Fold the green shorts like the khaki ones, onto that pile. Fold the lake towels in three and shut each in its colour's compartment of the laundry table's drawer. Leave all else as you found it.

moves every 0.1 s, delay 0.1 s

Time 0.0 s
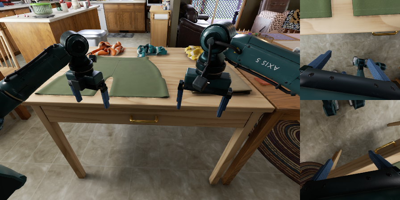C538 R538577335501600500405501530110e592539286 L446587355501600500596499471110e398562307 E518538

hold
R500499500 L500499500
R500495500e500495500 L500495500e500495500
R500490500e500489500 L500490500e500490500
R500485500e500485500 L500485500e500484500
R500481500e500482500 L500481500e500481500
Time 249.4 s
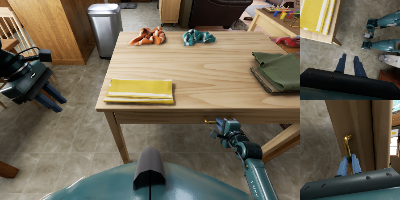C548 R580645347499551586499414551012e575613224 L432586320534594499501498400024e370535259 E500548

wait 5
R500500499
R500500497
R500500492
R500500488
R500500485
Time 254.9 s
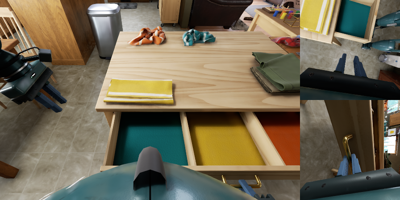C548 R581645282499550587500413550012e581575172 L432586320534594499501498400024e370535259 E500548

R500500500500500500500
hold
hold
hold
R500500500500500500522
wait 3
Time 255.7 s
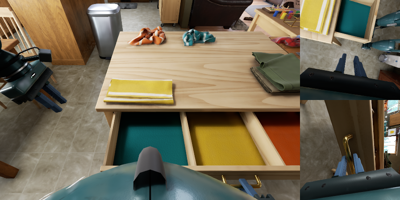C548 R581645282499550587500413550026e581575172 L432586320534594499501498400024e370535259 E500548

hold
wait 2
R500500500499500501500
hold
hold
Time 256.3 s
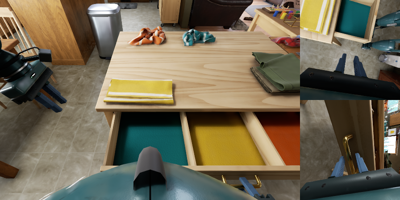C548 R581645282499550586500414550034e581575172 L432586320534594499501498400024e370535259 E500548

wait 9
Re506498501
Re520494504
Re539489511
Re554485518
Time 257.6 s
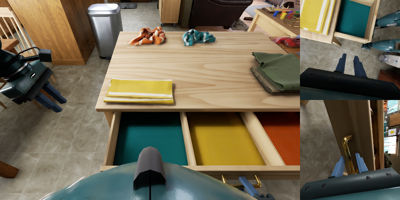C548 R580644282498549587501413549034e582575172 L432586320534594499501498400024e370535259 E500548

Re563482525
Re562482530
Re547487530
R500500500500501500500e536491529
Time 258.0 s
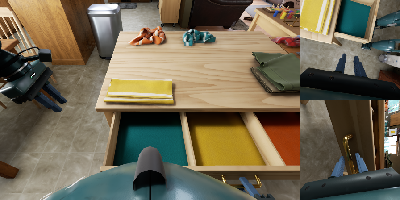C548 R581645282499551586500414551034e603569181 L432586320534594499501498400024e370535259 E500548

Re533491531
Re531492533
Re528493535
Re524494535
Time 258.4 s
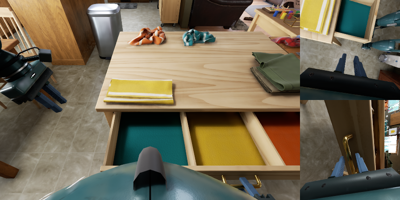C548 R581645282500551586501414551034e617565194 L432586320534594499501498400024e370535259 E500548

Re520495534
Re517496533
Re513497530
R499499499
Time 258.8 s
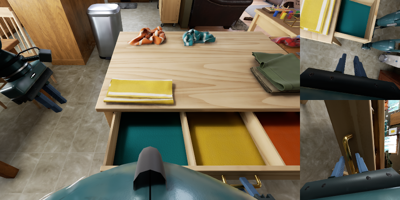C548 R581645282500550586501414550034e626563209 L432586320534594499501498400024e370535259 E500548

R500498497
R499497493e504495505
R499495492e505494508
R500494491e506493512
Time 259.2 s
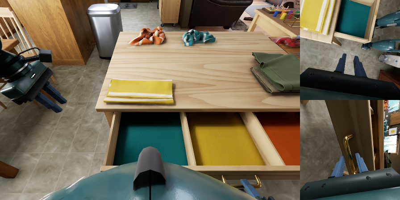C548 R581644280499551586501414551034e629561214 L432587320534594499501498400024e370535259 E500548

R500493488499500500500e506491512
R500493489e505492511
R500494490e504493508
R500496493e502497506
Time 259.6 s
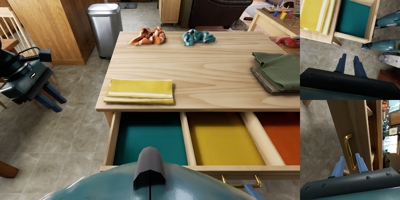C548 R581641275499551586501414551034e631558219 L432586320534594499501498400024e370535259 E500548

R500497495e501498504
R500498497e501498502
hold
hold
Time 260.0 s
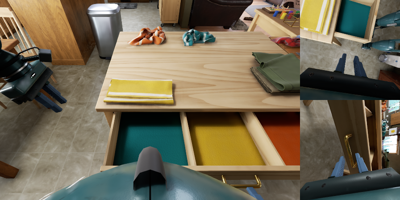C548 R581640273499551586501414551034e632556221 L432586320534594499501498400024e370535259 E500548

hold
hold
hold
R500501500
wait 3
R503495500
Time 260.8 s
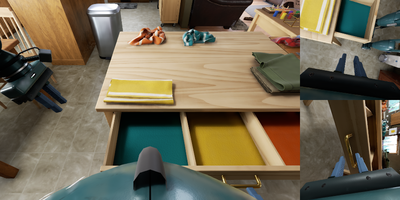C548 R581640273499551586501414551034e632557221 L432586320534594499501498400024e370535259 E500548

R507490500
R512485500e508481527
R517480500e508475536
R522474501501500500500
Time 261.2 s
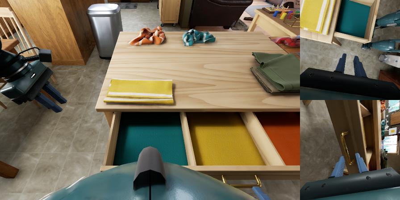C548 R586634273499551586501414551034e635548231 L432586320534594499501498400024e370535259 E500548

R524472500501500499500
R524471501
R523470503e496461536
R523471504
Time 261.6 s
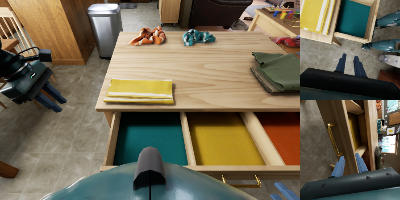C548 R595623274499551586500414551034e635536244 L432586320534594499501498400024e370535259 E500548

R524471507501500500500
R524471510
R523472512
R520475512
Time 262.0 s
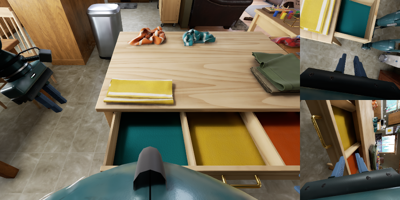C548 R605610277499551586500414551034e630520258 L432587320534594499501498400024e370535259 E500548

R517478512
R513483510
R509488507
R505494503
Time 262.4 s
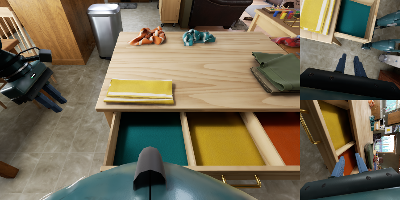C548 R611602282499551586500414551034e623508267 L432587320534594499501498400024e370535259 E500548

hold
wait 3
R500501501500500501500
R499502501499501503500
R498504501499502504500
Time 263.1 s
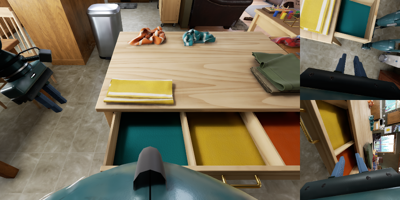C548 R612601282499550586500414550034e621506267 L432586320534594499501498400024e370535259 E500548

R497505502498502506500e502498493
R496506503498502508500e503496488
R495507504497503510500e503496486
R494509505497504511500e504496486
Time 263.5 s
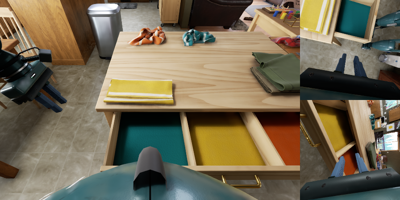C548 R611603283497552585509415552034e622505265 L432587320534594499501498400024e370535259 E500548

R492509507496504512500e504496484
R490510507495504514500e504497482
R489510508495505515500e505498480
R488511509494505516500e506499478
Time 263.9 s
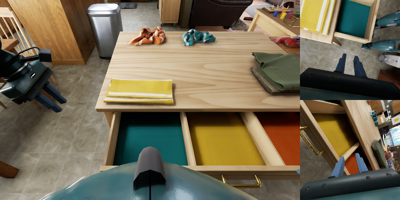C548 R608607286492556582528422556034e624504258 L432586320534594499501498400024e370535259 E500548

R486510510493505517500e505500478
R485509511493505518500e506502477
R483509512492505519500e506505476
R482508514491504518500e506507476
